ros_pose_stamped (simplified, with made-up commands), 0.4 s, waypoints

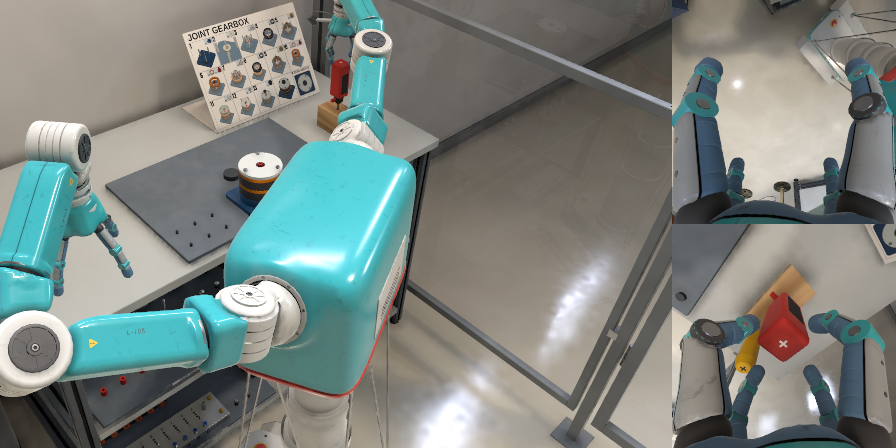R 254 -816 1093, 0 0 -100, -45 -89 0, 62, tips 0 -38 123, 38 0 123, 0 38 123, -37 0 123. L 322 270 1203, 0 0 -100, 0 -100 0, 126, tips 0 73 123, 73 0 123, 0 -73 123, -73 0 123. Base. Camera -266 888 1947, 21 -74 -64, -94 -33 6
right_pose: {position: {x: 0.2544, y: -0.8156, z: 1.0927}, orientation: {x: 0.973, y: -0.233, z: -0.002, w: 0.000}}
right_gripper: {position: 0.0620}
right_thumb: {thumb_x: 0.0000, thumb_y: -0.0376, thumb_z: 0.1232}
right_index: {index_x: 0.0376, index_y: 0.0000, index_z: 0.1228}
right_middle: {middle_x: 0.0000, middle_y: 0.0378, middle_z: 0.1233}
right_ring: {ring_x: -0.0372, ring_y: 0.0000, ring_z: 0.1227}
left_pose: {position: {x: 0.3219, y: 0.2700, z: 1.2028}, orientation: {x: 1.000, y: 0.000, z: -0.001, w: 0.000}}
left_gripper: {position: 0.1261}
left_thumb: {thumb_x: 0.0000, thumb_y: 0.0727, thumb_z: 0.1231}
left_index: {index_x: 0.0728, index_y: 0.0000, index_z: 0.1231}
left_middle: {middle_x: 0.0000, middle_y: -0.0728, middle_z: 0.1231}
left_ring: {ring_x: -0.0728, ring_y: 0.0000, ring_z: 0.1231}
base: {forward: 0.0000, left: 0.0000, turn_left: 0.000}

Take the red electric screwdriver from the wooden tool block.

right_pose: {position: {x: 0.2524, y: -0.8150, z: 1.0301}, orientation: {x: 0.974, y: -0.226, z: -0.002, w: 0.000}}
right_gripper: {position: 0.0621}
right_thumb: {thumb_x: 0.0000, thumb_y: -0.0374, thumb_z: 0.1231}
right_index: {index_x: 0.0378, index_y: 0.0000, index_z: 0.1227}
right_middle: {middle_x: 0.0000, middle_y: 0.0373, middle_z: 0.1230}
right_ring: {ring_x: -0.0372, ring_y: 0.0000, ring_z: 0.1226}
left_pose: {position: {x: 0.3218, y: 0.2697, z: 1.2029}, orientation: {x: 1.000, y: 0.000, z: 0.000, w: 0.000}}
